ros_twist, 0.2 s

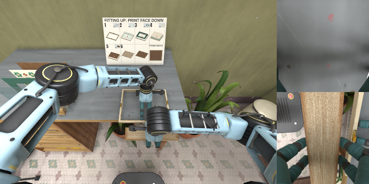R 312 -59 898, 17 -1 -98, 98 -1 17, 48, tips 18 -32 131, 19 32 131, -19 32 131, -19 -31 131. L 487 -37 864, 1 0 -100, -100 1 -1, 112, tips 19 91 116, 19 -87 119, -19 -87 119, -19 91 116. Base. Head 0 51. Camera 129 -1 1430, 62 0 -78, 0 -100 0

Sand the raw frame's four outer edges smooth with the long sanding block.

right_twist: {linear: {x: -0.007, y: 0.039, z: -0.053}, angular: {x: -0.01, y: -0.69, z: 0.03}}
right_gripper: {position: 0.033}
right_thumb: {thumb_x: 0.000, thumb_y: 0.000, thumb_z: 0.000}
right_index: {index_x: 0.000, index_y: 0.000, index_z: 0.000}
right_middle: {middle_x: 0.000, middle_y: 0.000, middle_z: 0.000}
right_ring: {ring_x: 0.000, ring_y: 0.000, ring_z: 0.000}
left_twist: {linear: {x: -0.005, y: 0.001, z: -0.009}, angular: {x: 0.00, y: 0.00, z: 0.00}}
left_gripper: {position: 0.112}
left_thumb: {thumb_x: 0.000, thumb_y: 0.000, thumb_z: 0.000}
left_index: {index_x: 0.000, index_y: 0.000, index_z: 0.000}
left_middle: {middle_x: 0.000, middle_y: 0.000, middle_z: 0.000}
left_ring: {ring_x: 0.000, ring_y: 0.000, ring_z: 0.000}
cmd_vel: {linear: {x: 0.000, y: 0.000}, angular: {z: 0.00}}
head: {pan: 0.00, tilt: 0.00}
